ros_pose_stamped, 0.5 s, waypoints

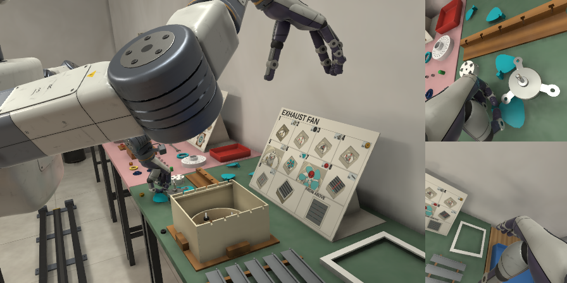R 622 -123 1260, 0 0 -100, 100 0 0, 96, tips 15 -12 123, 21 106 124, 4 106 125, -13 107 122, -28 104 102. L 329 427 813, -20 -20 -96, -71 -64 28, 0, tips 18 -35 106, 19 -54 108, 7 -45 63, -10 -43 56, -22 -42 51. Base. Camera 353 -762 1346, 14 95 -29, 98 -17 -8
right_pose: {position: {x: 0.6223, y: -0.1230, z: 1.2603}, orientation: {x: -0.707, y: -0.707, z: 0.000, w: 0.000}}
right_gripper: {position: 0.0960}
right_thumb: {thumb_x: 0.0150, thumb_y: -0.0120, thumb_z: 0.1231}
right_index: {index_x: 0.0211, index_y: 0.1056, index_z: 0.1242}
right_middle: {middle_x: 0.0040, middle_y: 0.1062, middle_z: 0.1253}
right_ring: {ring_x: -0.0125, ring_y: 0.1067, ring_z: 0.1216}
right_little: {little_x: -0.0281, little_y: 0.1044, little_z: 0.1022}
left_pose: {position: {x: 0.3289, y: 0.4271, z: 0.8132}, orientation: {x: 0.905, y: -0.401, z: -0.053, w: 0.134}}
left_gripper: {position: 0.0000}
left_thumb: {thumb_x: 0.0179, thumb_y: -0.0351, thumb_z: 0.1055}
left_index: {index_x: 0.0190, index_y: -0.0544, index_z: 0.1078}
left_middle: {middle_x: 0.0066, middle_y: -0.0449, middle_z: 0.0626}
left_ring: {ring_x: -0.0099, ring_y: -0.0431, ring_z: 0.0562}
left_little: {little_x: -0.0217, little_y: -0.0416, little_z: 0.0512}
base: {forward: 0.0000, left: 0.0000, turn_left: 0.000}

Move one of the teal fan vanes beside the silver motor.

right_pose: {position: {x: 0.6224, y: -0.1227, z: 1.2600}, orientation: {x: -0.707, y: -0.707, z: 0.000, w: 0.000}}
right_thumb: {thumb_x: 0.0149, thumb_y: -0.0119, thumb_z: 0.1231}
left_pose: {position: {x: 0.3314, y: 0.4246, z: 0.8078}, orientation: {x: 0.921, y: -0.363, z: 0.010, w: 0.142}}
left_thumb: {thumb_x: 0.0182, thumb_y: -0.0361, thumb_z: 0.1056}
left_index: {index_x: 0.0190, index_y: -0.0524, index_z: 0.1068}
left_middle: {middle_x: 0.0066, middle_y: -0.0439, middle_z: 0.0670}
left_ring: {ring_x: -0.0099, ring_y: -0.0421, ring_z: 0.0594}
left_little: {little_x: -0.0209, little_y: -0.0403, little_z: 0.0541}
base: {forward: -0.0002, left: 0.0008, turn_left: 0.001}
